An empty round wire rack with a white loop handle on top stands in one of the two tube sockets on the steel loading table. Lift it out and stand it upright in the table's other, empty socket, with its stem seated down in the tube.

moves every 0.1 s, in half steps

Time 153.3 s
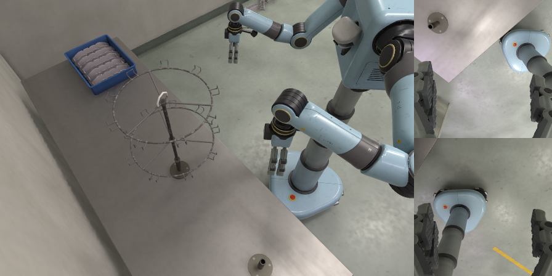C555 R528739543501600500512499599104e602707533 L548688363500600500512500599104e616647324

L500500500500500500460
L494496502498506504460
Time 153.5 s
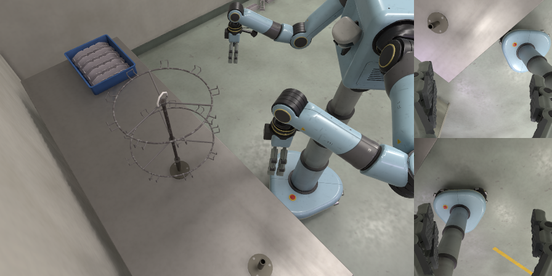C555 R528739543501600500512499599104e602707533 L548688363500600500513500599100e616647324

L482490503494514512460
L467482506490526520460
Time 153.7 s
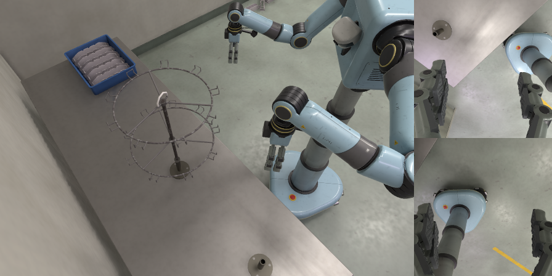C555 R528739543501600500512499599104e602707533 L545687363495600498519503598076e615650325

L453474509485538528460
L441468513481546531460
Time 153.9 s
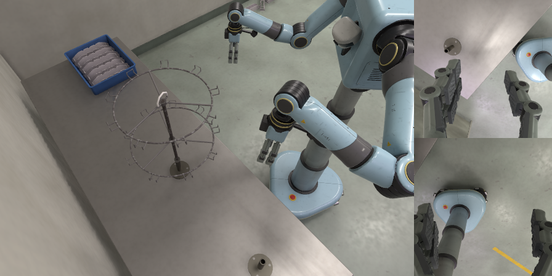C555 R528739543501600500512499599104e602707533 L540684364483598494533511594047e612656327

L434464518477550534468
L429462521477552534500
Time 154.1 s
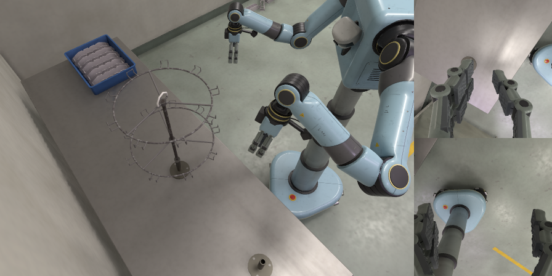C555 R528739543501600500512499599104e602707533 L533680366470595491548523585022e607664331

L427460525476552532500
L428460530477552529500
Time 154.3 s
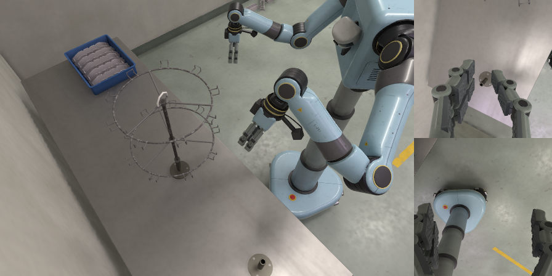C555 R528739543501600501512499599104e602707533 L527677368461592490557533576022e602670336

L427458532477550529500
L428460537477548526500
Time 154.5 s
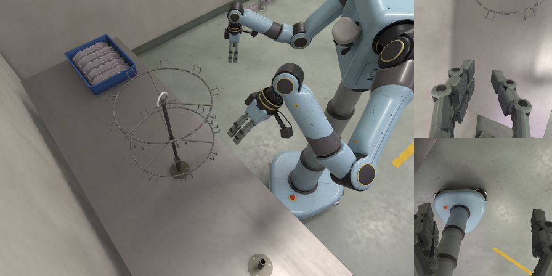C555 R528739543501600501512499599104e602707533 L517671372448585491567547557022e596675342

L430460540477546524500
L431464547475542520500
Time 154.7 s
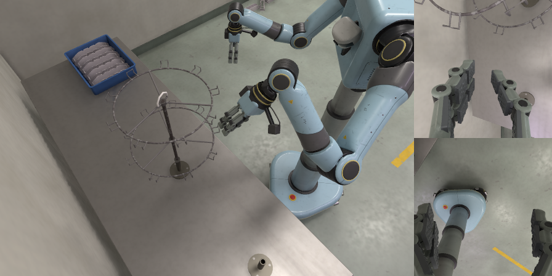C555 R528739543501600501512499599104e602707533 L510667377440580494571556542022e590680349

L430470553476540517500
L428480561475538513500
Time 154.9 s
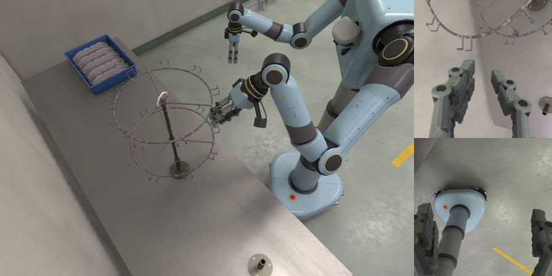C555 R528739543501600501512499599104e602707533 L503664382436576496573563526022e582684359

L429488566474536511500
L430498575473536510500
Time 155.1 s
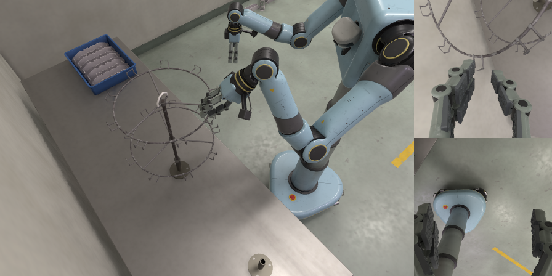C555 R528739543501600501512499599104e602707533 L495664389433574498573567511022e576687371

L428508581472534505500
L429514586471532504500
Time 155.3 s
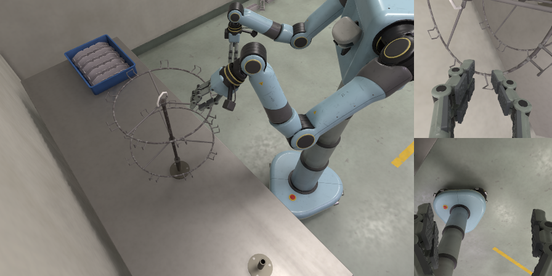C555 R528739543501600501512499599104e602707533 L487665398432573499573568495022e571688384

L431518589471530504500
L434518587472528503500
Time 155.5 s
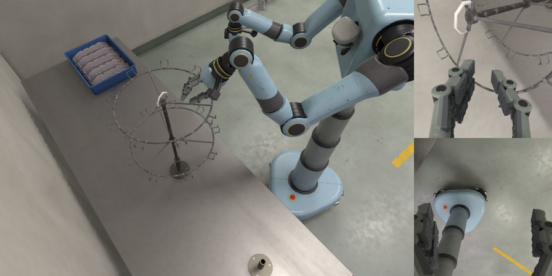C555 R528739543501600501512499599104e602707533 L480667407431572499571567480022e568688397

L436518583474528504500
L445516571476524505500
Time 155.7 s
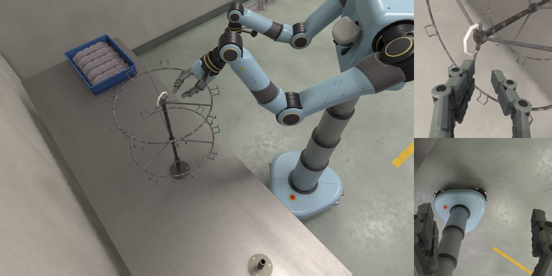C555 R528739543501600500512499599104e602707533 L474669416430572499568565467022e566687407

L459512556481518504500
L476506535490512503500
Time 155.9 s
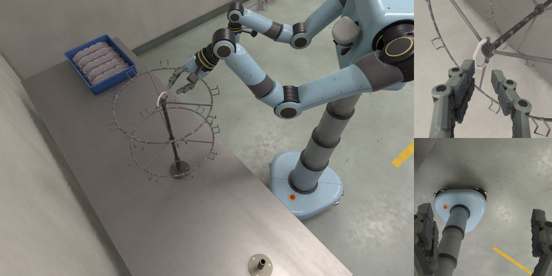C555 R528739543501600500512499599104e602707533 L470670420430571498566564461022e565686414

hold
hold
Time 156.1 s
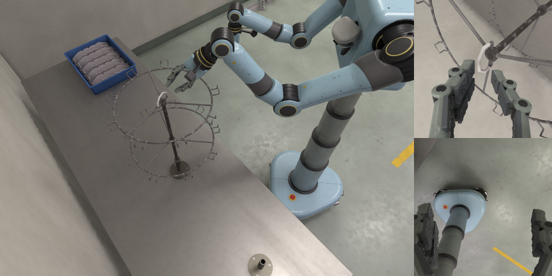C555 R528739543501600500512499599104e602707533 L469670422429571499565564458022e565685415

R502498499 L502502499500500500500
hold
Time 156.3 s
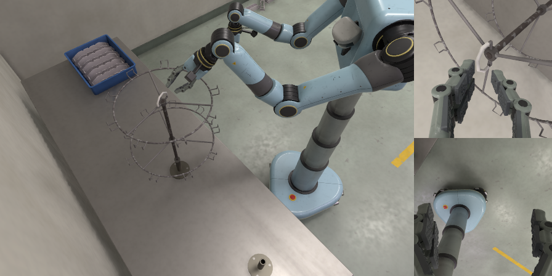C555 R528739543501600500512499599104e602707533 L469670421430571499565564458022e565685415

L498500501
L490506500
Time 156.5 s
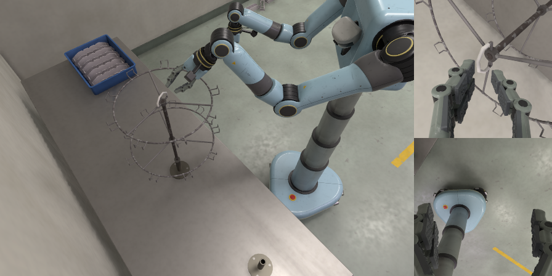C555 R528739543501600500512500599104e602707533 L469670422430571499565564458022e565685415

L479512498
L469520498
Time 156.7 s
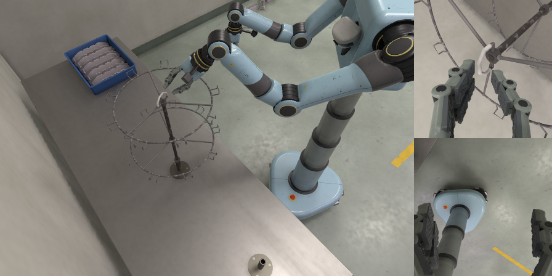C555 R528739543501600500512499599104e602707533 L466672422430571499565563458022e565685415

L464524498
L463528500
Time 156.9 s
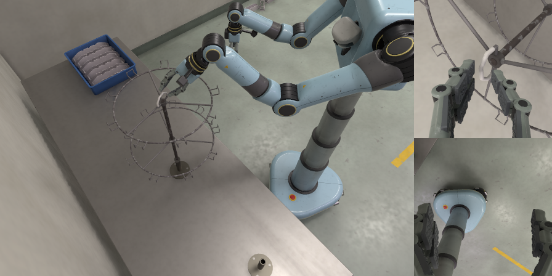C555 R528739543501600500512499599104e602707533 L462675422430571499565563458022e564683415

L466528497
L472524498
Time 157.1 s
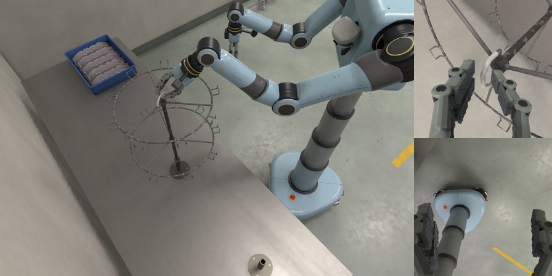C555 R528739543501600500512499599104e602707533 L458678421430571499565563458022e563682414

L480520500
L490510500
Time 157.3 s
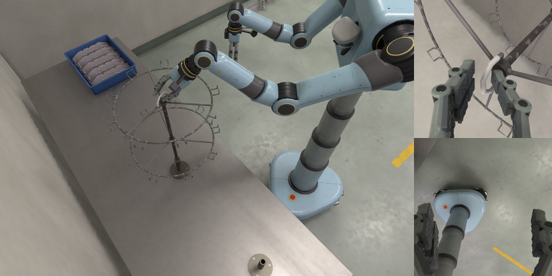C555 R528739543501600500512499599104e602707533 L456680421430571499565563458022e563682414

hold
hold
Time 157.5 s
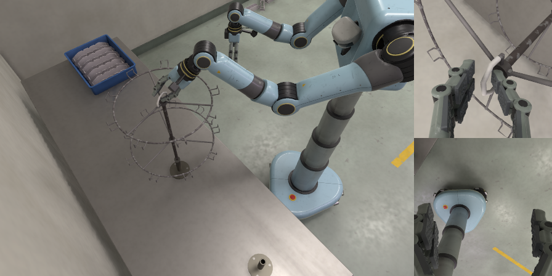C555 R528739543501600500512499599104e602707533 L456680421430571499565564458022e563682414

L502500499500500500478
hold
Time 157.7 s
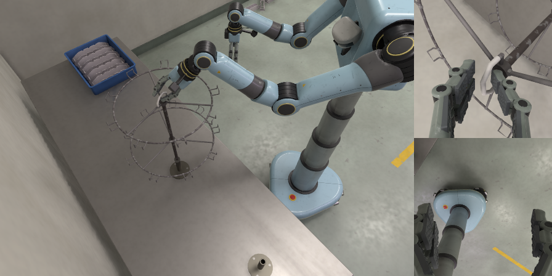C555 R528739543501600500512499599104e602707533 L456680421430571499565563458018e563682414

hold
hold
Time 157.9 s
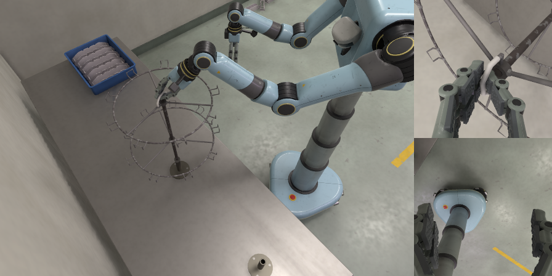C555 R528739543501600500512499599104e602707533 L456680421430571499565563458000e563682414

hold
hold
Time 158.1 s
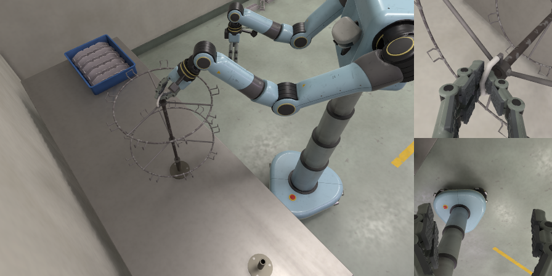C555 R528739543501600500512499599104e602707533 L456680421430571499565563458000e563682414

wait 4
L503496500
hold
L504494502
hold
L503494500
R503498500
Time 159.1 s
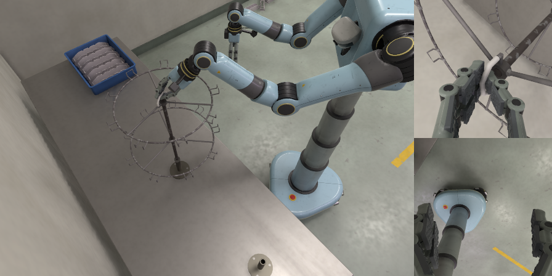C555 R528739543501600500512499599104e602707533 L456680421430571499565563458000e563682414

L503488500
L503480500
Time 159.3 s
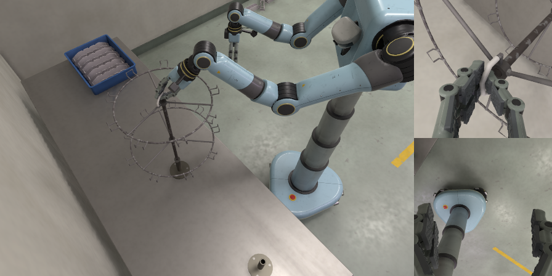C555 R528739543501600500512499599104e602707533 L456680421430571499565563458000e563682414

L503460500
L506436501
